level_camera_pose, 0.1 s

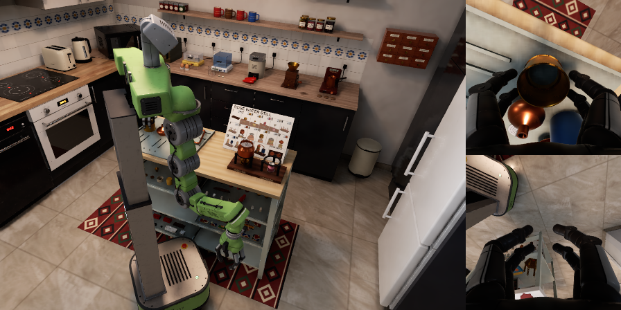R 45 1038 726, -6 100 -8, 78 0 -62, 31, tips 18 -24 147, 18 23 146, -18 24 147, -18 -24 146. L -535 1048 1832, -1 100 0, 2 0 100, 83, tips 18 49 147, 18 -50 147, -18 -49 147, -18 49 146. Base. Camera 1109, 3 58 82, 100 -6 0
R511759431494600492578500438031t500500500i500500500m500500500r500500500 L366762708499600500502500600083t500500500i500500500m500500500r500500500 B500500500

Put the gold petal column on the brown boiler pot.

R511759432494600492578500438031i500499500 L366762708499600500502500600063t500491500i500512500m500512500r500488500
